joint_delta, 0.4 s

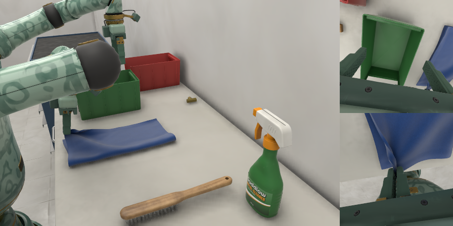R joints 110 6 -101 115 133 -90 128, 298 26 939, -19 -2 -98, 6 -100 1, 4. L joints 116 43 -88 92 149 -129 97, 520 234 1087, 0 0 -100, 0 -100 0, 110. Torso joints 278. Camera 349 -751 1351, 31 83 -46, 93 -36 -3

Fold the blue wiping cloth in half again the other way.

R460473470480441540529496
